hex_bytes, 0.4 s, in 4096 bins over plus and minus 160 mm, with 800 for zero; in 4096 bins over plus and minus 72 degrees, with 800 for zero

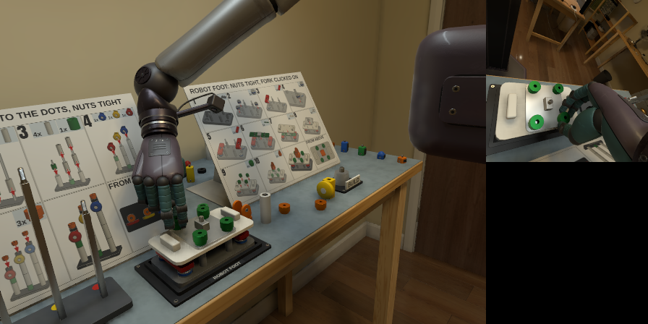R -124 251 487, 0 100 0, 15 0 -99, 13, tips 15 33 123, 24 61 125, 5 61 124, -10 40 61, -21 40 55. Base. Camera 329, -2 31 95, 100 6 0

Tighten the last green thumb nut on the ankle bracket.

8048137FA7F57FAD23FFF7EE79184D80984981880784182580280A7D07FC8117DF800800800
